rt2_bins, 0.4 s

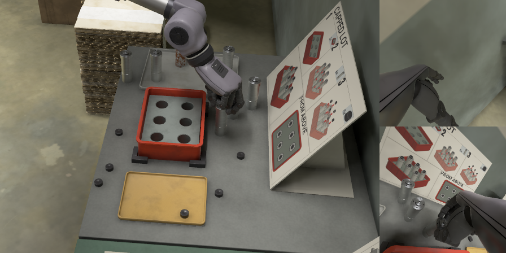R 523 -399 913, 0 0 -100, 99 -17 0, 26, tips 15 25 124, 22 66 126, 5 66 125, -11 40 64, -27 37 58. L 593 425 1036, 0 0 -100, -100 0 0, 96, tips 15 12 123, 26 -105 124, 5 -106 125, -16 -106 122, -40 -102 103. Base. Camera 647 -1364 1751, -15 71 -69, 97 24 4

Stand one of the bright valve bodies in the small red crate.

0 126 125 156 129 127 128 228 129 132 126 128 126 127 128 125 127 128 128 125 128 128 126 128 128 128 128 128 128 0 128 128 128 128 128 128 128 128 128 128 128 128 128 128 128 128 128 128
